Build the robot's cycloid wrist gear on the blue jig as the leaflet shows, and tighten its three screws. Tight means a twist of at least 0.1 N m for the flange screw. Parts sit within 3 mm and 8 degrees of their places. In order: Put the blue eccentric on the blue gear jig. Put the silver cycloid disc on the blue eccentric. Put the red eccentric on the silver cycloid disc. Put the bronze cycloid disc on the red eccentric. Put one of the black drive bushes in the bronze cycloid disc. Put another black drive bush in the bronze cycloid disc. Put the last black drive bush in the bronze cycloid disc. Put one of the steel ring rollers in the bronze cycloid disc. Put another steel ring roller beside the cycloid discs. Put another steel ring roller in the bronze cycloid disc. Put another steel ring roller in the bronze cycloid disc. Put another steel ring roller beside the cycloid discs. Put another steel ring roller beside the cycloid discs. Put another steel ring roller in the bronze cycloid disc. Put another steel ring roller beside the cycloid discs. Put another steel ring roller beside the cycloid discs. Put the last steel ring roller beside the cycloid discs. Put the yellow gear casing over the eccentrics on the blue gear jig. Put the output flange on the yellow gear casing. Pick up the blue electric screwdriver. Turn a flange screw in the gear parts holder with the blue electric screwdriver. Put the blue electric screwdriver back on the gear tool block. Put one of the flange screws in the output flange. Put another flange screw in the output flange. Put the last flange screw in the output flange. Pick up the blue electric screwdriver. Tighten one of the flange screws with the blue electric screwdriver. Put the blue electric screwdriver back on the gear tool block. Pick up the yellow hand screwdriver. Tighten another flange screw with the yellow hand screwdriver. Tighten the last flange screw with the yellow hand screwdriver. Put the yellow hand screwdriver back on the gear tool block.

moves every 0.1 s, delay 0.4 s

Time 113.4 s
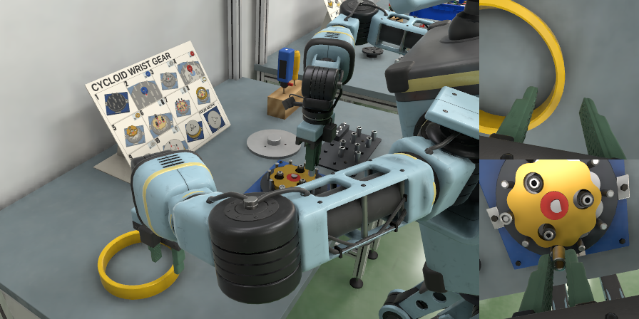C533 R538646466500600500554500584015e570578533 L462658399500600500584500446047e503583337

hold
hold
hold
hold
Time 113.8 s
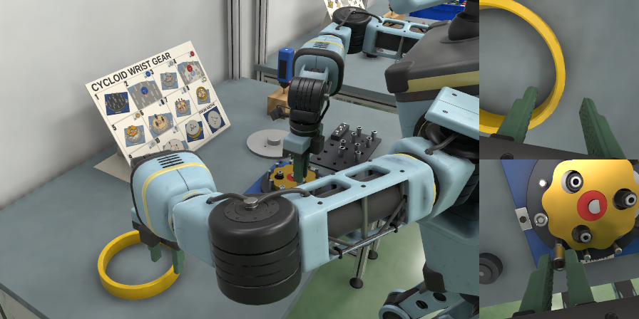C533 R533650461500600500554500584015e567581528 L462658400500600500584500446047e503583337

hold
R500501500
hold
R500502499
R500503499
R500503500
R501503500
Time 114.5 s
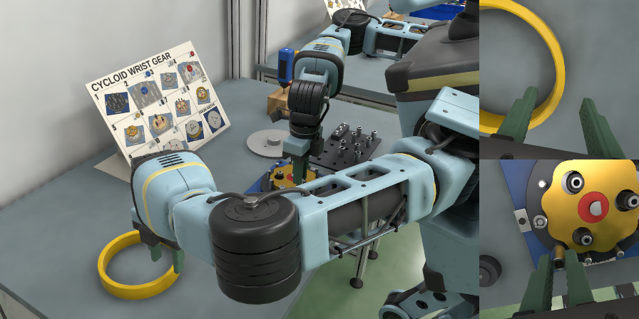C533 R533651461500600500554500584015e567581528 L462658400499600500584501446047e503583337

R501504500
R501504499
R501504500
R501505500
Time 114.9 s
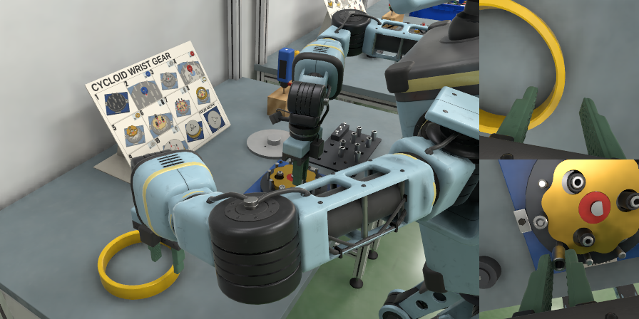C533 R533652461500600500554500584015e567581528 L462658400499600500584501446047e503583337

R501505500
R501505500
R501505500
R501505500
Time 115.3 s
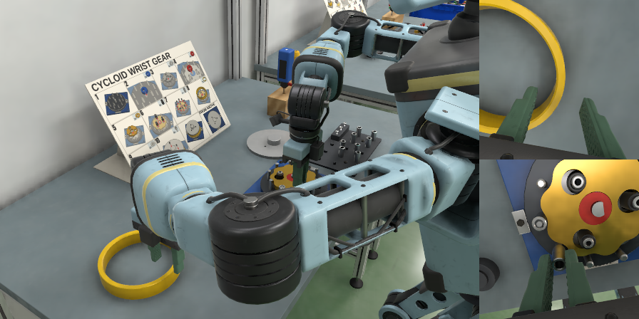C533 R533654461500600500554500584015e567583528 L462658400500600500584500446047e503583337

R501506500
R500506500
R500505499
R500505499
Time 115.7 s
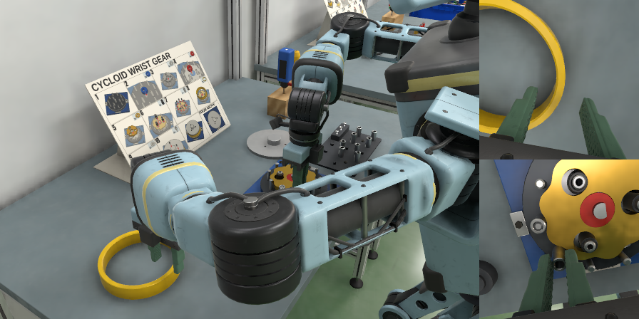C533 R533656461499600500554500584015e567584528 L462658400500600500584500446047e503583337

R500505500
hold
hold
R500501499500500500514
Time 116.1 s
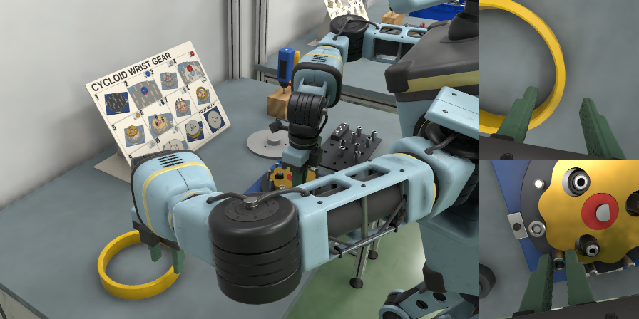C533 R533658461500600500554500584015e567585528 L462658400500600500584500446047e503583337

R500501499500500500509
hold
hold
hold
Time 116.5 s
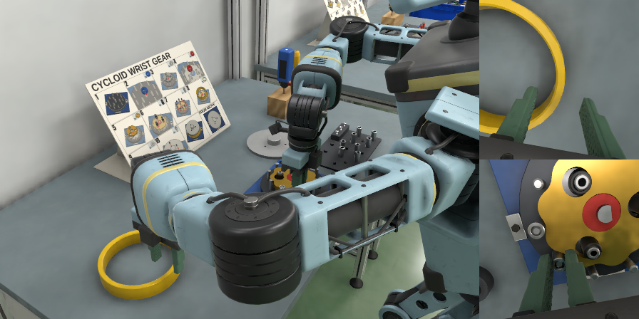C533 R533659461500600500554500584015e567586527 L462658400499600500584501446047e503583337

hold
R500499500
R501493501
R502486503
R508485511
R514489521
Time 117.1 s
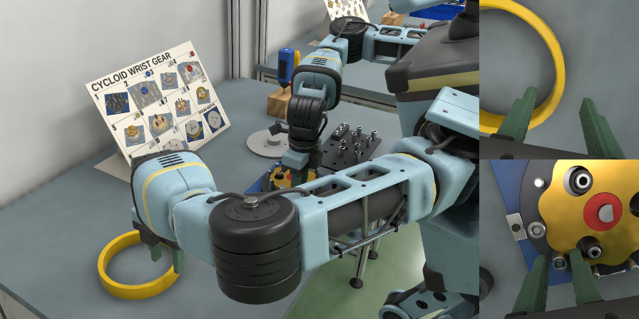C533 R533659460500600500554500584024e566586527 L462658400499600500584501446047e503583337

R519494529
R522498534e524493532
R524500536
R525500536
